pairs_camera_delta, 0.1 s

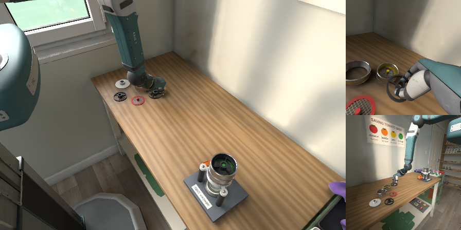R -85 -112 1009, -18 45 88, 85 -39 37, 9, tips 15 29 125, 15 62 126, 6 44 67. Camera 718, 0 -69 -72

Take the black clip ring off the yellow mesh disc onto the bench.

position x=-3 y=+24 z=-14 rotation rx=+0.0 ry=+0.9 rz=+0.9 grip=-9 thumb thumb_x=+1 thumb_y=+6 thumb_z=-1 index index_x=+0 index_y=-6 index_z=-2 middle middle_x=+0 middle_y=+0 middle_z=+0
